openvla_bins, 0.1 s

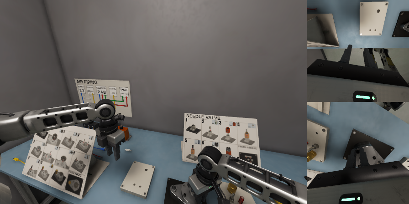R 186 382 404, 0 94 33, -94 11 -33, 13. L -168 221 431, 0 94 33, 87 16 -47, 35. Base. Camera 563, 0 -94 -33

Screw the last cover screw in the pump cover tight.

128 128 128 128 127 128 0 128 128 128 128 128 128 81 128 128 128
